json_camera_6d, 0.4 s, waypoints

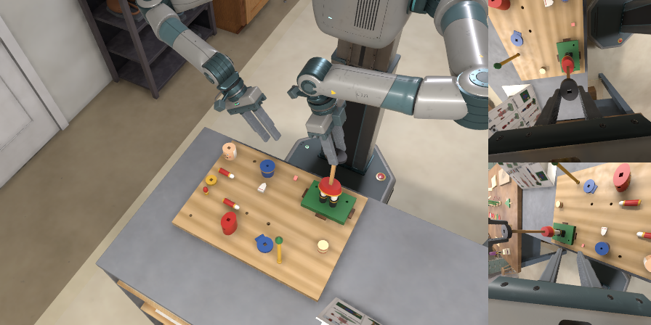R 81 -79 1299, 58 69 43, -63 5 77, 36. L 249 -24 1159, 33 67 67, 50 -73 47, 42. Base. Camera 2101, -7 -57 -82
{"right": {"position": [0.081, -0.079, 1.299], "rotation": [-0.511, 0.724, -0.464, -0.631, 0.050, 0.774], "gripper": 0.036}, "left": {"position": [0.249, -0.024, 1.159], "rotation": [-0.802, -0.177, 0.571, 0.498, -0.725, 0.475], "gripper": 0.042}, "base": [0.000, 0.000, 0.000]}

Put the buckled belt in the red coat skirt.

{"right": {"position": [0.081, -0.079, 1.299], "rotation": [-0.511, 0.724, -0.463, -0.631, 0.050, 0.774], "gripper": 0.036}, "left": {"position": [0.250, -0.019, 1.167], "rotation": [-0.802, -0.177, 0.571, 0.498, -0.725, 0.475], "gripper": 0.032}, "base": [0.000, 0.000, 0.000]}
